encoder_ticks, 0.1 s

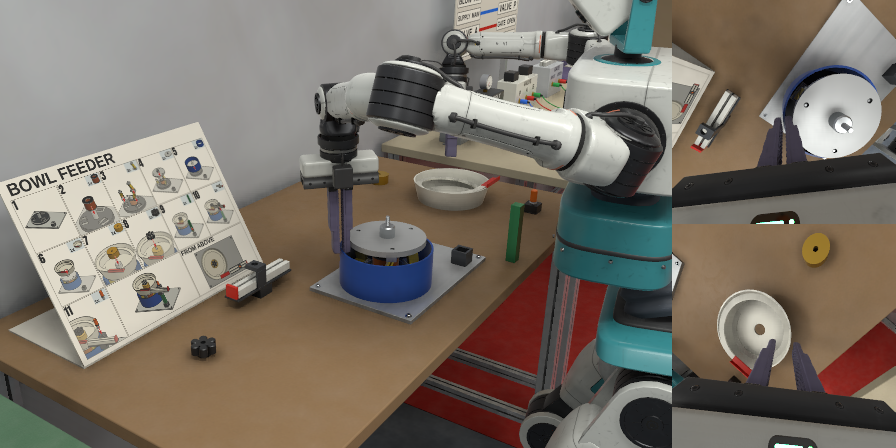R joints 98 67 -100 77 -72 91 -10, 465 -426 90, -9 24 -97, 33 -91 -26, 30. L joints 111 35 -117 93 -71 75 -3, 488 180 88, -2 -1 -100, -82 -57 3, 7. Torso joints 326. Base. Camera -4 1279 640, 38 -84 -39, -91 -42 0
3166,2809,911,2922,1231,3087,1929,30,3316,2441,712,3111,1239,2902,2011,7,326,0,0,2048

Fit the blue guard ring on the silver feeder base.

3166,2809,911,2922,1231,3087,1929,30,3342,2444,729,3105,1259,2935,2007,8,326,0,0,2048
